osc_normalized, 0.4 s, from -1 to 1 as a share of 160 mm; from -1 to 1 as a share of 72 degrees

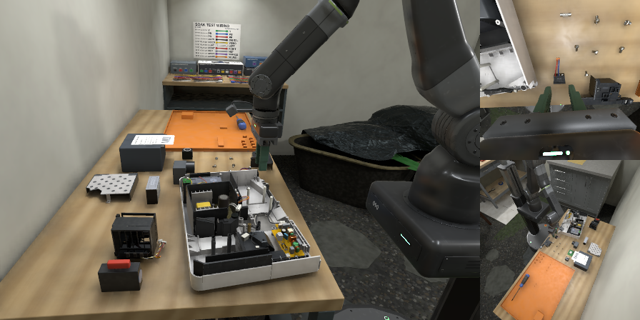R 452 -191 50, 0 0 -100, 9 -100 0, 34. Camera 566 523 379, -7 -91 -41, -100 6 5

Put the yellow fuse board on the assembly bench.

[-0.006, 0.146, 0.302, -0.001, -0.002, -0.121, 0.38]
